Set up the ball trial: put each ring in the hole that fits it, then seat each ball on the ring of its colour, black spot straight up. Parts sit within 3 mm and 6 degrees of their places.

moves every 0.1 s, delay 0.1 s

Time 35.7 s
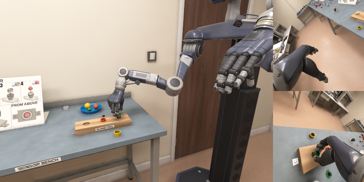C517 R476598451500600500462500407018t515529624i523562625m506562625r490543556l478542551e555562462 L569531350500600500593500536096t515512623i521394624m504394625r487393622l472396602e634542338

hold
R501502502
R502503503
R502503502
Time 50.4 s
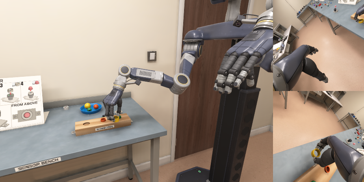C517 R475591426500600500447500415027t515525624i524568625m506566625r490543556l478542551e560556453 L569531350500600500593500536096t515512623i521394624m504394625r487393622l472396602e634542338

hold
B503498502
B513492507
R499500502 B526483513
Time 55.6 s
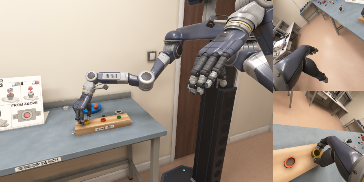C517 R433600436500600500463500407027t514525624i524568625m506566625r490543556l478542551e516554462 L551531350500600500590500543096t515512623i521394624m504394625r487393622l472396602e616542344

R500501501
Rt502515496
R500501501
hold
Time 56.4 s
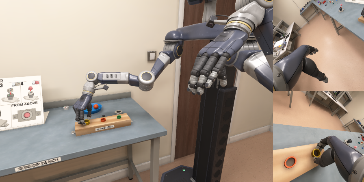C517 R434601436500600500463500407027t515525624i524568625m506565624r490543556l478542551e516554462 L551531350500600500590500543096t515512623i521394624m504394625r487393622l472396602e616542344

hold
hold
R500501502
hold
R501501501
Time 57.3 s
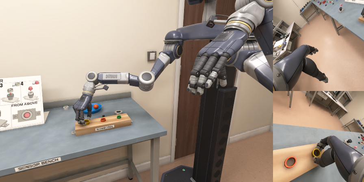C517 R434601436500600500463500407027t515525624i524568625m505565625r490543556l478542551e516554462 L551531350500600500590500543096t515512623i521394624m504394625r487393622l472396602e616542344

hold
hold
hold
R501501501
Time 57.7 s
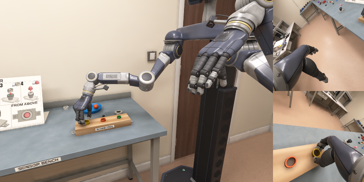C517 R434601436500600500463500407027t515525624i524568625m505565625r490543556l478542551e516554462 L551531350500600500590500543096t515512623i521394624m504394625r487393622l472396602e616542344

Rt500515496i499491498
R501499501
hold
hold
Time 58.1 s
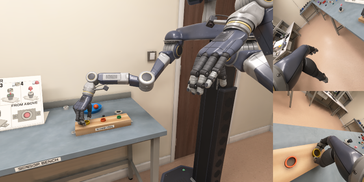C517 R434601436500600500463500407026t514525624i524568625m505566625r490543556l478542551e516554463 L551531350500600500590500543096t515512623i521394624m504394625r487393622l472396602e616542344

Rt501507499i499496499m500497499
Rt501500500i499500500m500499500
Rt500499500i500502500m500501500
Rt500498500i500503500m500503500
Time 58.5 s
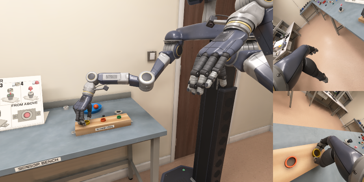C517 R434601436500600500463500407028t514524624i524568625m505566625r490543556l478542551e516554463 L551531350500600500590500543096t515512623i521394624m504394625r487393622l472396602e617542344

Rt500497500i500504500m500504500
Rt500493500i500507500m500509500r500499502l500499501
Rt501495500i500505500r501497503l501497503
Rm501505500r500498506l501498505
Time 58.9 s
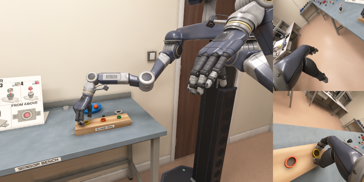C517 R434601436500600500463500407041t514519624i524575625m505574626r490542557l478541551e516554463 L551531350500600500590500543096t515512623i521394624m504394625r487393622l472396602e617542344

Rt501499500r500499504
Rr500500503l500500502
Rr500500502l500500503
Rr500500502
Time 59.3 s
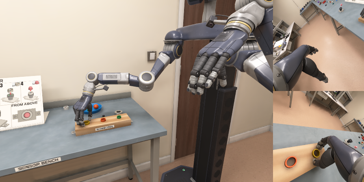C517 R434601436500600500463500407044t515517624i524576625m506576626r490540562l478539556e516554463 L551531350500600500590500543096t515512623i521394624m504394625r487393622l472396602e617542344

Rr500500502l500500503
Rr500500502
Rr500500502
R501498501
R501495501
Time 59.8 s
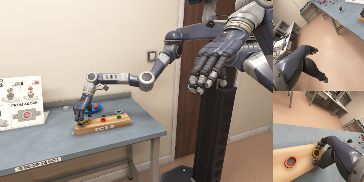C517 R434601436500600500463500407044t515517624i524576625m506576626r490540566l478539559e516554462 L551531350500600500590500543096t515512623i521394624m504394625r487393622l472396602e617542344

R501491501
R501487501
R500483502
R500480504500501501500
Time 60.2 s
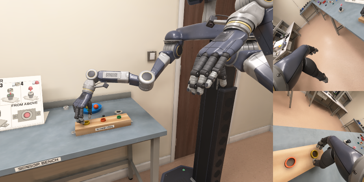C517 R434597436500600500463500407044t515517624i524576625m506576626r490540566l478539559e516553462 L551531350500600500590500543096t515512623i521394624m504394625r487393622l472396602e617542344

R499482508501504502500
R499486513502507503500
R498492519503509504500
R496497522503511505500
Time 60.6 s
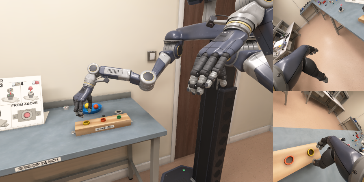C517 R433590440496600502456500410044t515517624i524576625m506576626r490540566l478539559e518553460 L551531350500600500590500543096t515512623i521394624m504394625r487393622l472396602e617542344

R495500523504512506500e510508498
R495500524504513506500
R496500523503513505500
R496500523504513506500
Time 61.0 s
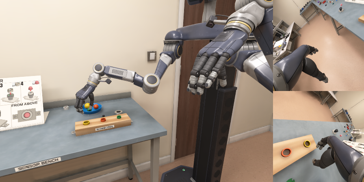C517 R431590450489599509439501420044t515517624i524576625m506576626r490540566l478539559e522557460 L551531350500600500590500543096t515512623i521394624m504394625r487393622l472396602e616542344

R496500524504512506500
R495500524504512506500
R495499524504513506500
R496499522504513506500
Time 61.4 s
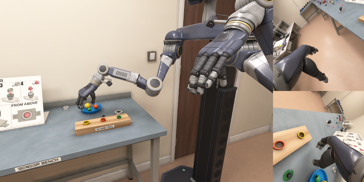C517 R429590461483597518425499434044t515517624i524576625m506576626r490540566l478539559e527562461 L551531350500600500590500543096t515512623i521394624m504394625r487393622l472396602e616542344

R497499522504512506500e508505500
R497500523503512506500
R496500523503513506500
R495500523504513506500
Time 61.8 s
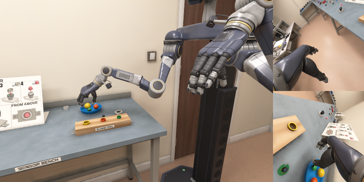C517 R427590472479594528413495452044t515517624i524576625m506576626r490540566l478539559e531566462 L551531350500600500590500543096t515512623i521394624m504394625r487393622l472396602e616542344

R494499523504512506500
R495499523504512506500
R495501522504512506500
R495503521503511505500
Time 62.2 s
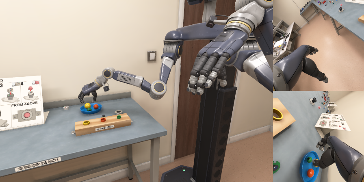C517 R424589482477590538406489468044t515517624i524576625m506576626r490540566l478539559e533568463 L551531350500600500590500543096t515512623i521394624m504394625r487393622l472396602e616542344

R496508519503509504500
R497513516502506503500
R497516512
R498517509e500502503
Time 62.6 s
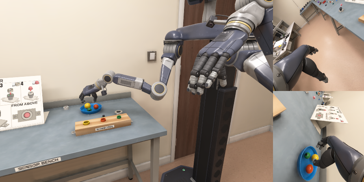C517 R423594488477587543404486477044t515517624i524576625m506576626r490540566l478539559e534570465 L551531350500600500590500543096t515512623i521394624m504394625r487393622l472396602e616542344

R499513506
R500508503500500500500
hold
hold
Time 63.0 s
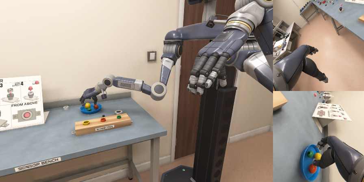C517 R422599490477587543404486477044t515517624i524576625m506576626r490540566l478539559e534571466 L551531350500600500590500543096t515512623i521394624m504394625r487393622l472396602e616542344

R501500501
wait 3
R500501501t500502500i500499500m500499500
R500502501t501508499i500496499m500496499r500500499l501500499
R500504502501501500500t500502500i500499500m500498500r500500501l501500500
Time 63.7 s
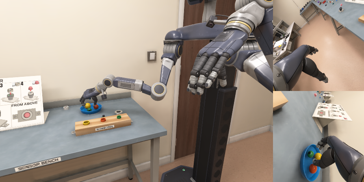C517 R422599490477587543404486477040t515520624i524575625m506575625r490540566l478539559e534571466 L551531350500600500590500543096t515512623i521394624m504394625r487393622l472396602e616542344

R500507503t500507499i500496500m500496499r500500499l500500499
R500509503501501501500t499498500i500499500m500500501r500500501l500500501
R500510503501501501500t500498501
R500510502501501500500i500501500m500501500
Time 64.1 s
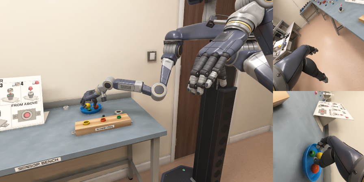C517 R422603491477586545403486479037t515521624i524573625m506573626r490540566l479539560e535572467 L551531350500600500590500543096t515512623i521394624m504394625r487393622l472396602e616542344

R501510502501501500500
R501509502
R501508501
R500505501
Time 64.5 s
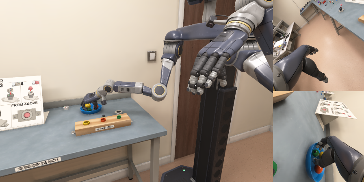C517 R422607491478586546403486479038t515520625i524573625m506573625r490540566l479539560e535573468 L551531350500600500590500543096t515512623i521394624m504394625r487393622l472396602e616542344

R500503501
hold
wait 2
Rt500506499i500496500m500495500
hold
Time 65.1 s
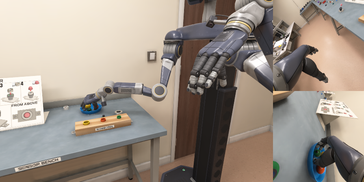C517 R422608491478586546403486479038t515520625i524573625m506573625r490540566l479539560e535573469 L551531350500600500590500543096t515512623i521394624m504394625r487393622l472396602e616542344

Rt500505500i500496500m500495500
Rt500503500i500496500m500495500
Rt500503500i500496500m500495500
Rt500499500i500496500m500501500
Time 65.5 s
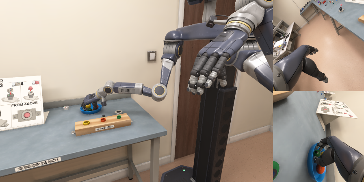C517 R422608491478586546403486479027t515526624i524568625m506568625r490540566l479539560e535573469 L551531350500600500590500543096t515512623i521394624m504394625r487393622l472396602e616542344

Ri500496500m500501500
Ri500495500
Rt500505499i499500500m500497499r500500499l500500499
Rt501508499i499500500m500496499r500500497l500500497
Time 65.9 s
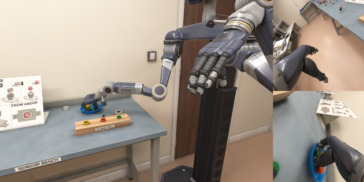C517 R422608491478586546403486479027t515524624i524564626m506568625r490540566l479539560e535573469 L551531350500600500590500543096t515512623i521394624m504394625r487393622l472396602e616542344

Rt501507499
Ri500498499r500500497l501500497
Ri500497499m500496499r500500497
Rt500506499r500500497l501501498
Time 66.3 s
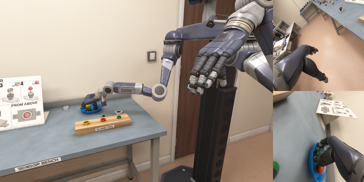C517 R422608491478586546403486479025t515527624i523565625m506567625r490540563l479539556e535573469 L551531350500600500590500543096t515512623i521394624m504394625r487393622l472396602e616542344

Rt500507499i500496499m500496499r500500497l500501498
Rr500501498l500501498
R501497502
R500493502
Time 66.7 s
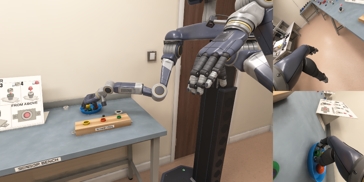C517 R422608491478586546403486479024t515527625i524565625m506566625r490540560l479540554e535573469 L551531350500600500590500543096t515512623i521394624m504394625r487393622l472396602e616542344

R500488501i499497499r500501498l500501499
R501484501
R502481501
R504479500498500499500
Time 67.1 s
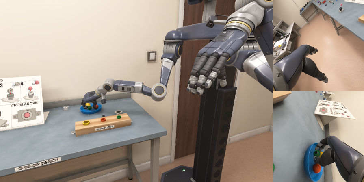C517 R422604491478586546403486479024t515526625i524565625m506566625r490541558l479541553e535573468 L551531350500600500590500543096t515512623i521394624m504394625r487393622l472396602e616542344

R507480497495500498500
R512484494492500497500e500493490
R517489491489500495500
R520492489487500494500
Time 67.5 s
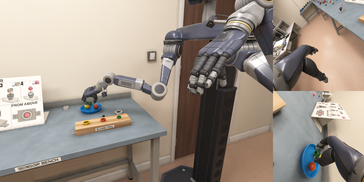C517 R425596489480590540403487480024t515526625i524565625m506566625r490541558l478541553e535570465 L551531350500600500590500543096t515512623i521394624m504394625r487393622l472396602e616542344

R521495489486499494500t500508498r499501499
R522496488485499493500m500495498l500500499
R522496488485500493500t501510497i500496499
R522496487485500493500m500494498r500501499l500500499
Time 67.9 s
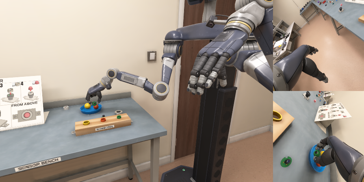C517 R434593483488597519402491481024t515527624i524565625m506566625r490542557l478542552e537569462 L551531350500600500590500543096t515512623i521394624m504394625r487393622l472396602e616542344

R523497487484500493500e503493491
R523496488484500493500
R523496488485499493500
R522497488485499493500
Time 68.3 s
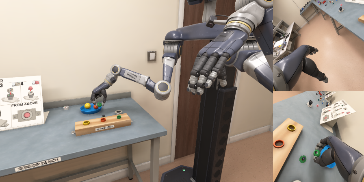C517 R446592474498600493402497483023t516527624i524565625m506566625r490543556l478542551e539567458 L551531350500600500590500543096t515512623i521394624m504394625r487393622l472396602e616542344

R521498489485500493500t500508498m500495498
R522498489485500493500t500509498
R523498489484499494500t500507499i499497500m500496499
R523498489484499494500e505494493
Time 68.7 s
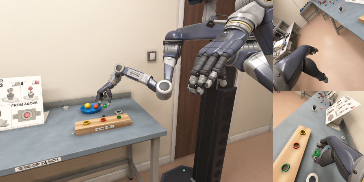C517 R454591468507596473402502482024t515527624i524564625m507566625r490543556l478542551e541566456 L551531350500600500590500543096t515512623i521394624m504394625r487393622l472396602e616542344

R523498489485499493500t500508498i499497499
R523498488485499493500
R523498487485500493500
R523498487485500493500t501507498r500500501
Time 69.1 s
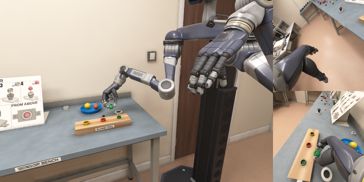C517 R465590461515586451402506480024t515527624i524565625m507566625r490543556l478542551e544564453 L551531350500600500590500543096t515512623i521394624m504394625r487393622l472396602e616542344

R523499488485499493500t501507499l501500501
R519503490487499494500
R513510494492500496500
R508514497496500498500
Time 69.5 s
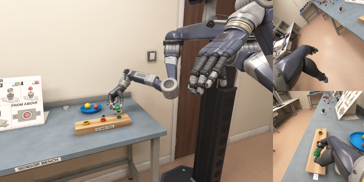C517 R474589455522571433403510478024t515526624i524565625m507566625r490543557l479542552e548562451 L551531350500600500590500543096t515512623i521394624m504394625r487393622l472396602e616542344

R503515500e502501500
R500512501
R500507501
R500504501
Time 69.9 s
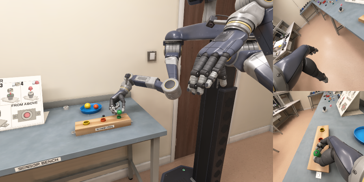C517 R476595453524568431403511478024t515526624i524565625m507566625r490543557l479542552e550563451 L551531350500600500590500543096t515512623i521394624m504394625r487393622l472396602e616542344

hold
hold
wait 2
R500500501
R499501501
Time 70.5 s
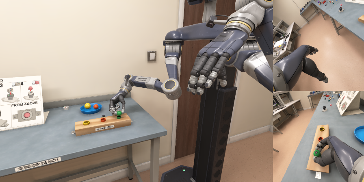C517 R476597453524568431403511478024t515526624i524565625m507566625r490543557l479542552e550563451 L551531350500600500590500543096t515512623i521394624m504394625r487393622l472396602e616542344

R499501501499500499500
R499501501
R499502501
hold
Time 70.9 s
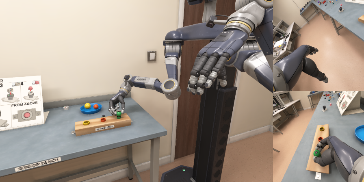C517 R475597453524568430403512478024t515526624i524565625m507566625r490543557l479542552e549563451 L551531350500600500590500543096t515512623i521394624m504394625r487393622l472396602e616542344

R500501501500500499500
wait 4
R501500502
hold
hold
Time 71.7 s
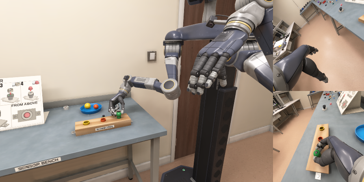C517 R475598453525568431403513478024t515526624i524565625m507566625r490543557l479542552e549563451 L551531350500600500590500543096t515512623i521394624m504394625r487393622l472396602e616542344

R500501502
hold
hold
R501501501t500507498i500498499
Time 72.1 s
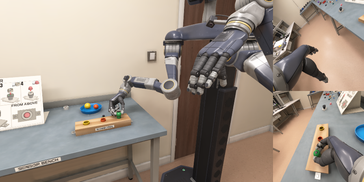C517 R475598453525568431403513478024t516526624i524565625m507566625r490543557l479542552e549563452 L551531350500600500590500543096t515512623i521394624m504394625r487393622l472396602e616542344

hold
hold
Rt499508499m499495498
Rt499509498i499497500r500500499l500500499
Rt499510498i499496500m499494498
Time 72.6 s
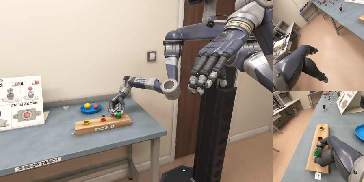C517 R475598453525568431403513478024t516527624i524565625m506566625r490543557l479542552e549564452 L551531350500600500590500543096t515512623i521394624m504394625r487393622l472396602e616542344

hold
Ri500496499r500500499
R500500502
R501499502
R501499501
Rt500507499i499498500m501496499
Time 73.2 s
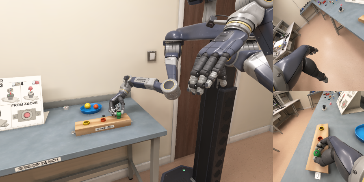C517 R475598453525568431403513478023t515527624i524564625m505566625r490543556l478542551e549564452 L551531350500600500590500543096t515512623i521394624m504394625r487393622l472396602e616542344

hold
Rr500500501
Rt500507498l500500501
Rt500505499i500498499m500496499
Rt500502500i500499500m500499500r500500499l501500500
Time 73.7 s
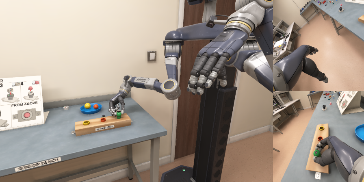C517 R476598453525568431403513478024t515527625i524565626m506566626r490543557l478542552e549564452 L551531350500600500590500543096t515512623i521394624m504394625r487393622l472396602e616542344

Rt500499500i500501500m500501500l500500499
Rt500498500i500503500m500502500
Rt500497500i500504500m500503500
Rt500496500i500505500m500504500
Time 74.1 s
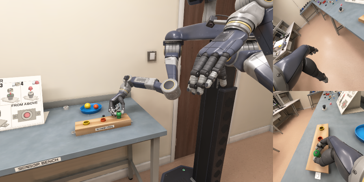C517 R475598453525568431403513478028t515524625i524567626m506568626r490543556l478541551e549563452 L551531350500600500590500543096t515512623i521394624m504394625r487393622l472396602e616542344

Rt500491500i500511500m500510500r500500503l501499504
Ri500509500r500499504l501499503
Rt500495500r500498507l501498506
Rl500500503
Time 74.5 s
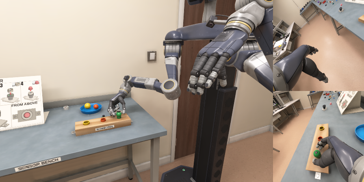C517 R475598453525568431403513478046t515516625i524577626m506577626r490542560l478540554e549563452 L551531350500600500590500543096t515512623i521394624m504394625r487393622l472396602e616542344

Rr500499505l500500503
Rr500500502l500500502
Rr500500502
Rt500501500
Rl500500501
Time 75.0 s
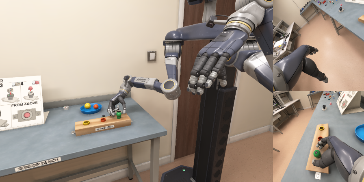C517 R475598453525568431403513478047t515516625i524578626m506578626r490540566l478540559e549563452 L551531350500600500590500543096t515512623i521394624m504394625r487393622l472396602e616542344

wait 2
R500498503
R499495504
R499491505
R499488507
R498484510500499501500
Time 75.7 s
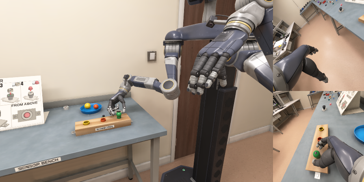C517 R475595455525568431403513478047t515516625i524578626m506578626r490540566l478540559e547563452 L551531350500600500590500543096t515512623i521394624m504394625r487393622l472396602e616542344

R497481512501498502500
R495482513503497504500
R492486513504495506500
R490491514506493508500
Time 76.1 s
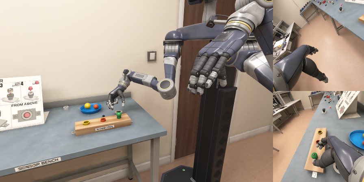C517 R473588460524571434404509474047t515516625i524578626m506578626r490540566l478540559e542564454 L551531350500600500590500543096t515512623i521394624m504394625r487393622l472396602e616542344

R489496514507491511500
R489498513508490512500e488504510
R488498512508491512500
R488498511508491512500
